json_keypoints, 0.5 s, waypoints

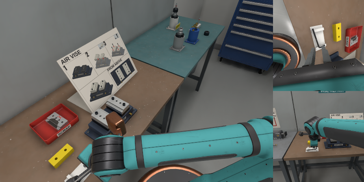R 394 82 939, 48 -8 -88, 85 -19 48, 22. Camera 165 256 1525, 25 -69 -68, -94 -34 0
{"arm": {"points": [337.4, 91.1, 1044.6, 376.4, 85.7, 929.3, 412.6, 77.5, 949.7]}}

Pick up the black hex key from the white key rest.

{"arm": {"points": [349.8, 100.2, 1011.1, 393.1, 93.5, 897.9, 424.7, 88.5, 916.3]}}
